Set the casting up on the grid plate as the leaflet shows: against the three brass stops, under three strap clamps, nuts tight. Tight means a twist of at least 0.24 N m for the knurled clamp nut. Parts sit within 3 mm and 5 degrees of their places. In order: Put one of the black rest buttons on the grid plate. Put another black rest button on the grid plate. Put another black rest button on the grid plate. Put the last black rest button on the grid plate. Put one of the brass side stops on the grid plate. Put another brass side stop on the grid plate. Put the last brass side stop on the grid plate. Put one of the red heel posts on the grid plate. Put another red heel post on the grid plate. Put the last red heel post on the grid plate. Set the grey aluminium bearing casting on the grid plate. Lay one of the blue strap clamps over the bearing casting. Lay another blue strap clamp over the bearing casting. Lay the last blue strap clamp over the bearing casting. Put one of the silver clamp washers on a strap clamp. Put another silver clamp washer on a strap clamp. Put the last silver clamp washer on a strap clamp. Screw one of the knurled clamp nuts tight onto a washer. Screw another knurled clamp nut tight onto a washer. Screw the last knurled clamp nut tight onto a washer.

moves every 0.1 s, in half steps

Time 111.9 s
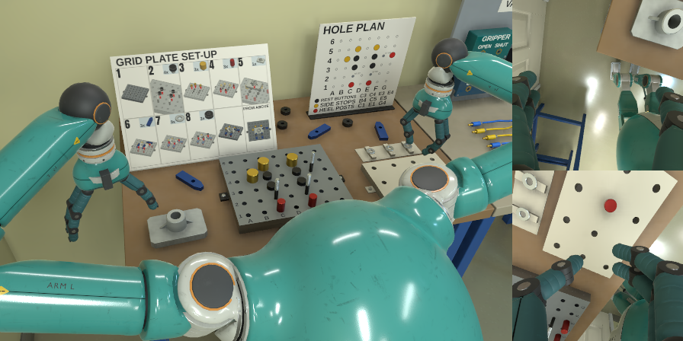C541 R603665470499600500571500429032t500475646i512524646m488524646e656620418 L434652389500600500587500550126t500575645i512426647m488426647e406616324

R565560527e509508470
R542570517e504504480
R520560508
R506542502
R500520500500500500500
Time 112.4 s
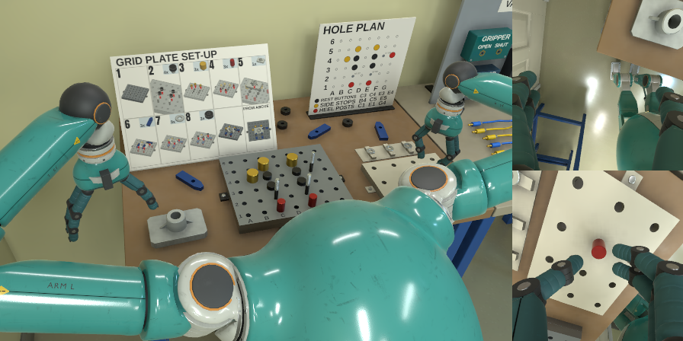C541 R613681474500600500571500429032t500475646i512524646m488524646e657621413 L434652389500600500587500550126t500575645i512426647m488426647e406616324

hold
hold
R500520500
R498538500
R498536500
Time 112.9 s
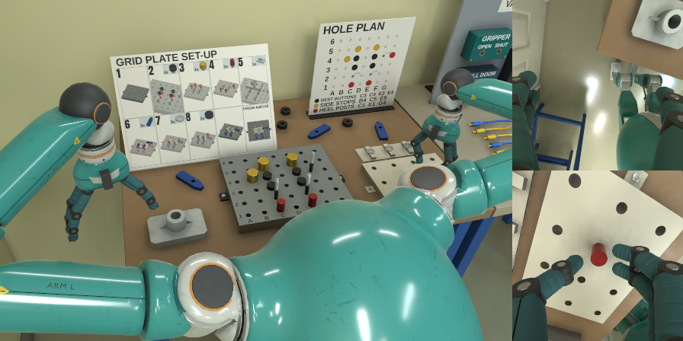C541 R613686474500600500571500429032t500475646i512524646m488524646e657620413 L434652389500600500587500550126t500575645i512426647m488426647e406616324

R500526500
R500516500
hold
hold
hold
Rt500505500i500495500m500495500
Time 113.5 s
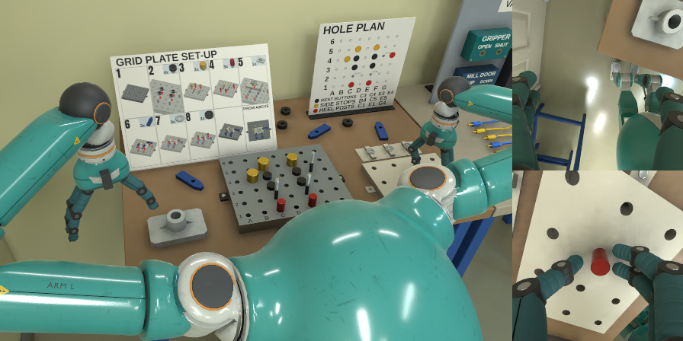C541 R613689474500600500571500429032t500475646i512524646m488524646e657620414 L434652389500600500587500550126t500575645i512426647m488426647e406616324

hold
Rt500505500
Rt500505500i500495500m500495500
Rt500505500i500495500m500495500
Rt500505500m500495500
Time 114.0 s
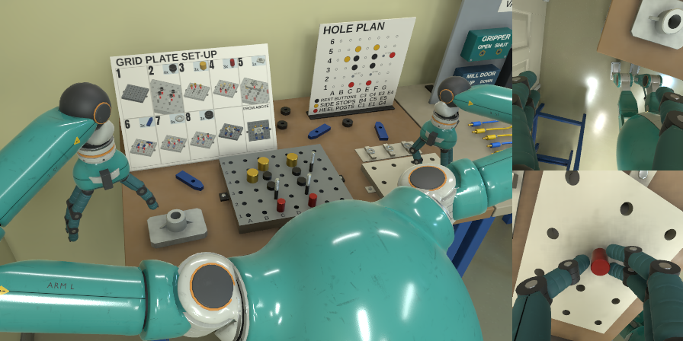C541 R613689474500600500571500429016t500483646i512517646m488517647e657620414 L434652389500600500587500550126t500575645i512426647m488426647e406616324

Rt500505500i500495500m500495500
Rt500505500i500495500m500495500
Rt500500499i500495500m500500499
Rt500504498i500498499m500497499
Rt500508497i500496498m500494498
Rt500511496i500495498m500493498
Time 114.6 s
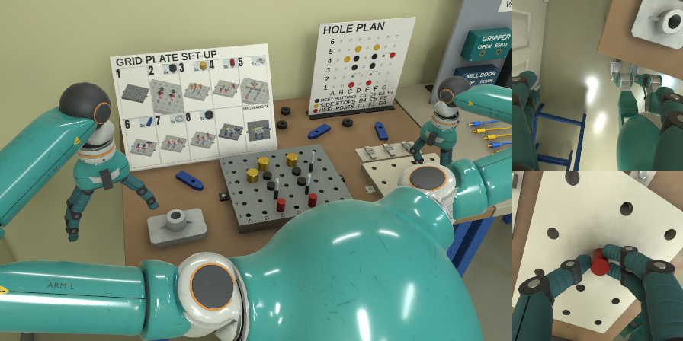C541 R613689474500600500571500429011t500486645i512514647m488515647e657620414 L434652389500600500587500550126t500575645i512426647m488426647e406616324

R500496500t500508497i500495498m500494498
R500490500t500508497m500493498
R500482500
R500474500i500494498e502508498
R500476500
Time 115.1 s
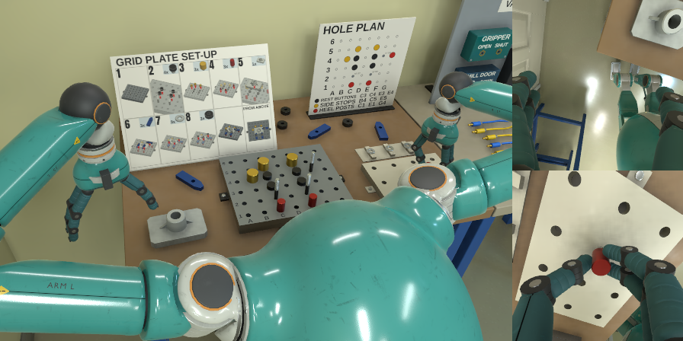C541 R613686474500600500571500429010t500487645i512514647m488514647e657621413 L434652389500600500587500550126t500575645i512426647m488426647e406616324

R500488500m500493497
hold
Rt500509496i500494497m500492497
hold
R492494500i500493497
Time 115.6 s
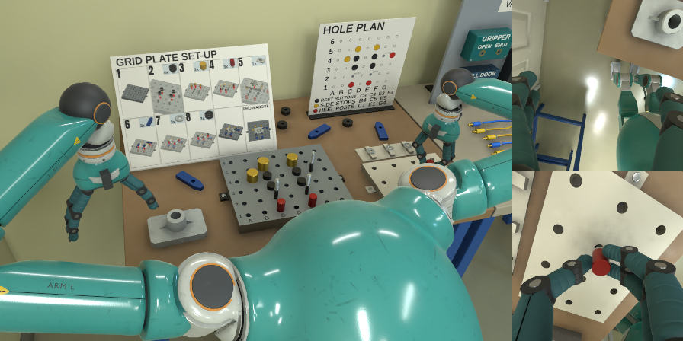C541 R613684474500600500571500429010t500487645i512514646m488514647e657621413 L434652389500600500587500550126t500575645i512426647m488426647e406616324

R478484502
R454482501
R430484503t500509496
R414490502t500510496m500491497
R404494502
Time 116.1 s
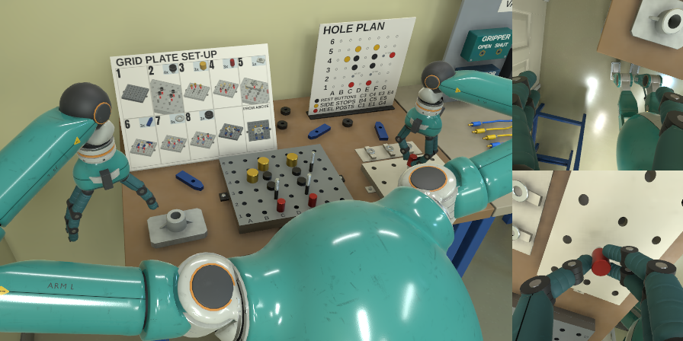C541 R599680474500600500571500429010t500487645i512514646m488514647e655620424 L434652389500600500587500550126t500575645i512426647m488426647e406616324

R400496502
R400498504
R402500504
R402500504
R400500502502500500500
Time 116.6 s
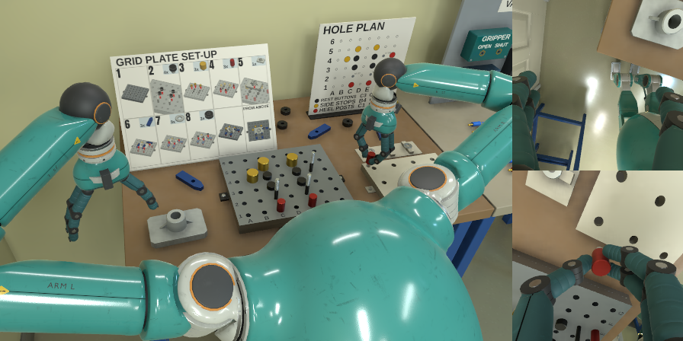C541 R571680475500600500571500429010t500487645i512514646m488514647e642622449 L434652389500600500587500550126t500575645i512426647m488426647e406616324

R400500502e424508582
R406500502e422502570
R412500502
R434504501
R464510501
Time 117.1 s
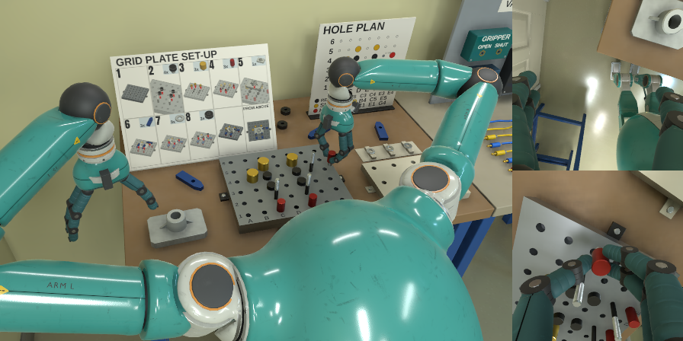C541 R547680475500600500571500429010t500487645i512514646m488514647e622624467 L434652389500600500587500550126t500575645i512426647m488426647e406616324

R486512502
hold
hold
hold
R502506498
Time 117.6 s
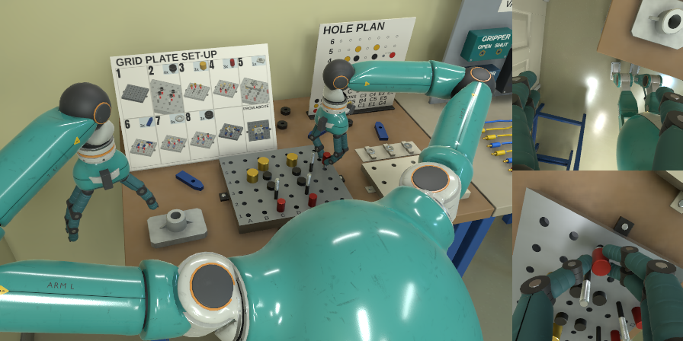C541 R545682475500600500571500429010t500487645i512514646m488514647e620625468 L434652389500600500587500550126t500575645i512426647m488426647e406616324

R502510498
R502506498
hold
R500500500
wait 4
R500504500
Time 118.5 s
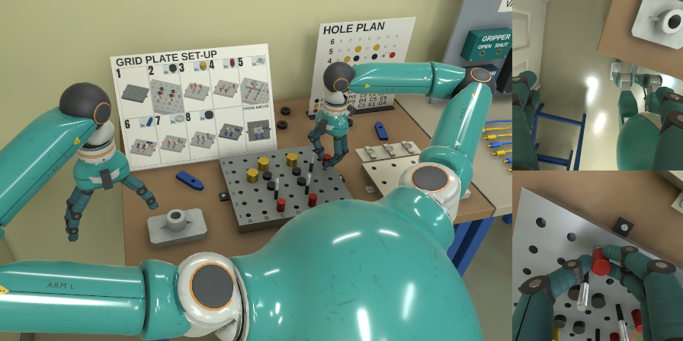C541 R545683475500600500571500429010t500487645i512514646m488514647e621625468 L434652389500600500587500550126t500575645i512426647m488426647e406616324

R500510500
hold
hold
hold
R500506502
R500512502
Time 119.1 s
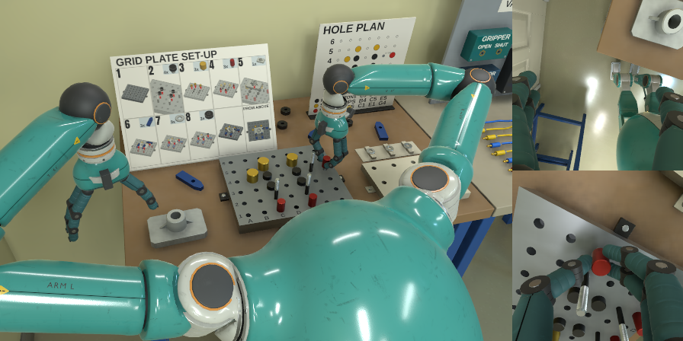C541 R545685475500600500571500429010t500487645i512514646m488514647e621626468 L434652389500600500587500550126t500575645i512426647m488426647e406616324

R500514500
R500510500
hold
hold
hold
Rt500505498i500496499m500495498 Lt500492500i500509500m500509500
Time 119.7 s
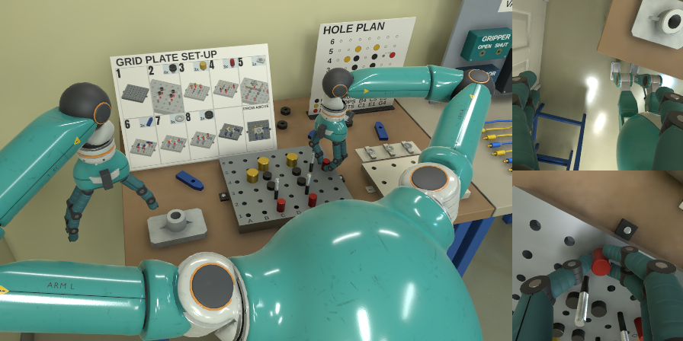C541 R545687475500600500571500429010t500487645i512514646m488514647e621627468 L434652389500600500587500550126t500575645i512426647m488426647e406616324

Rt500501500i500499500m500499500 L500498500500502500500t500488500i500512500m500512500
R500500500500502500500t500498500i500502500m500502500 Lt500489500i500511500m500511500
Rt500497500i500503500m500503500 Lt500491499i500511499m500511499
Rt500496500i500504500m500504500 Lt500493500i500511500m500511500
R500496500t500493500i500507500m500507500 L502500502t500494500i500511500m500511500
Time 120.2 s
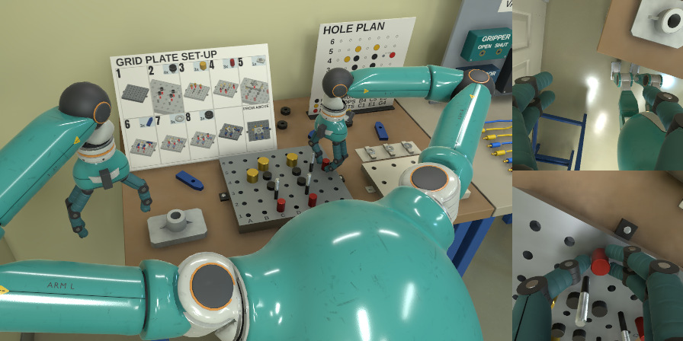C541 R545687475500600500570500429017t500483646i512517646m488518647e621626468 L434652389500600500587500549097t500559646i512445647m488445647e406616324

R500482500500498500500m500505500 L510502516t500494500i500512500m500512500
R500464500i500504500 L519502534t500493500i500512500m500512500
R502440500t500498500 L531502557t500492500i500512500m500512500
R506420502 L540500573t500492500i500505500m500505500
R518412504e506472486 L548502581t500491500i500505500m500505500
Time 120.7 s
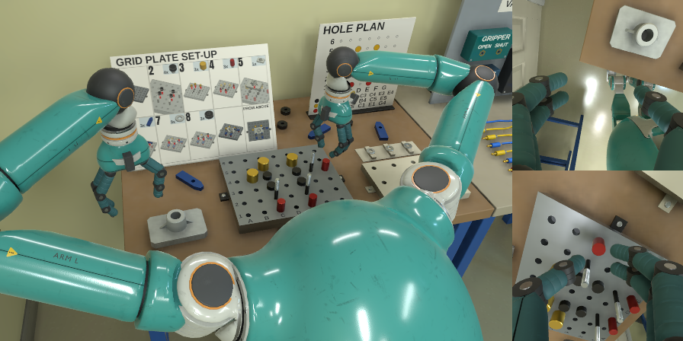C541 R546672475500600500571500429027t500477646i512522646m488522647e621623467 L442652403500600500587500549072t500549646i512459647m488459647e406611338

R532412505e514472480 L550508583500502500500t500491500i500504500m500504500
R550420505 L546524579t500491500
R566434507 L542542573502502500500t500498500i500505500m500505500e516494578
R580452510 L535564559t500489498i500511498m500511498e511506562
R590468512 L525578543t500497500i500502500m500502500e505518548
